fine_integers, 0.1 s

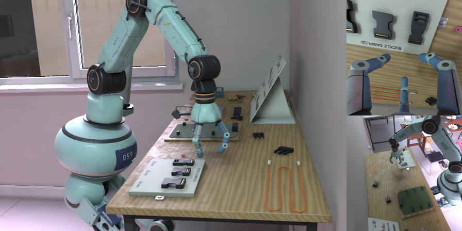R 467 -189 71, 0 -1 -100, 6 100 -1, 69, tips 0 -42 147, 37 22 147, -37 22 146. Base. Camera 989 -1335 482, -47 85 -23, 88 47 -5
46654,-18885,7093,-921,-31380,129,6922,0,-4227,14661,3726,2152,14696,-3659,2166,14634,0,0,0

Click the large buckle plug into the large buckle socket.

48364,-16116,7293,312,-31390,-7,6916,0,-4215,14586,3756,2184,14694,-3661,2152,14599,1,-6,0
